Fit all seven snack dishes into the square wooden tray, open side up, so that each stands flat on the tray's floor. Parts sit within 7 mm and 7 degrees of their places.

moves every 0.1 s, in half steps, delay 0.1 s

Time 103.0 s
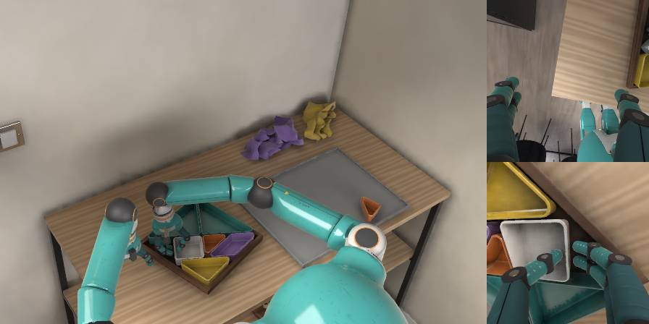C541 R477855557519598502403519485018t500482645i512517646m488516646e540797563 L452813494500600500570500571126t500575645i512426647m488426647e450776422

hold
hold
Rm500501500
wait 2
R498490499
R496482499
R494474498
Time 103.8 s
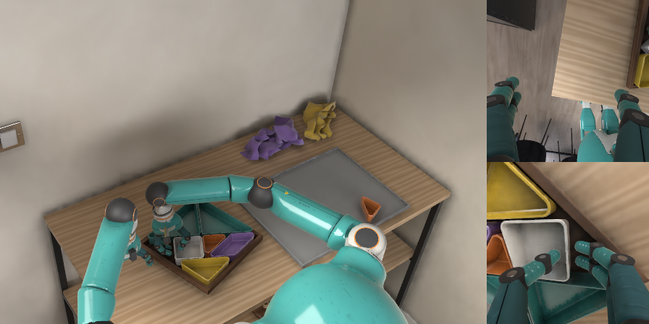C541 R477854557519598502403519485020t500481645i512518646m488518646e540796562 L452813494500600500570500571126t500575645i512426647m488426647e450776422

R494470498
R496464499
R499462502
R508464506499500502500e508472510
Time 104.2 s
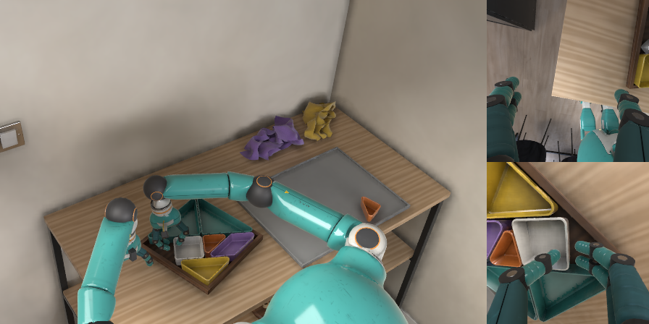C541 R476846557519598502403519485020t500481645i512518646m488518646e539793560 L452813494500600500570500571126t500575645i512426647m488426647e450776422

R522466510
R538476516
R548488518
R554496520500500500500
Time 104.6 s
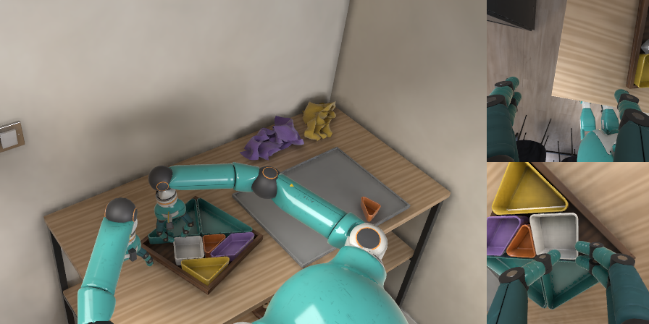C541 R482840559518598502403518485020t500481645i512518646m488518646e546789569 L452813494500600500570500571126t500575645i512426647m488426647e450775422

R559500521499500502500
R564502524
R565502525
R566500523500500500500
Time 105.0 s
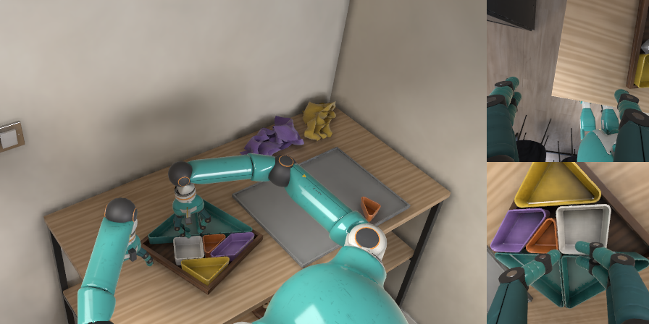C541 R495841564517599502403517485020t500481645i512518646m488518646e559789582 L452813494500600500570500571126t500575645i512426647m488426647e450776422

R566500523e566494542
R570502526e568494539
R574500526500500500500e572496537
R576500527499500502500e574496534
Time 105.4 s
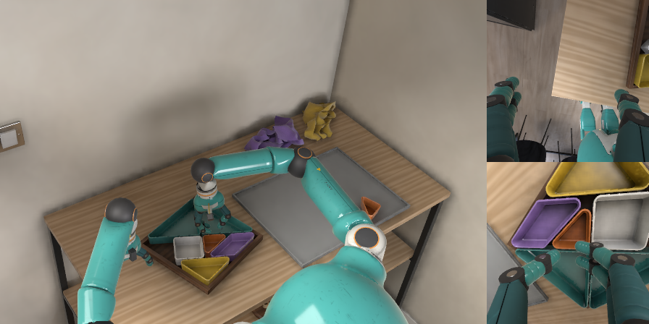C541 R510841569516599502403516485020t500481645i512518646m488518646e575788591 L452813494500600500570500571126t500575645i512426647m488426647e450775422

R577500529
R577500529
R577500529
R578500527500500500500
